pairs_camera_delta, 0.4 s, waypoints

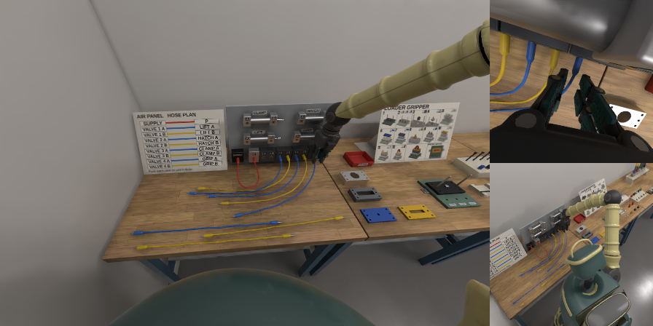R 340 -27 770, -1 65 76, 100 -5 5, 24. Head 6 43. Camera 610, 0 -73 -68

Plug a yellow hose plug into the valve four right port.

position x=+0 y=-9 z=-19 | head pan=-0.1 tilt=-0.1
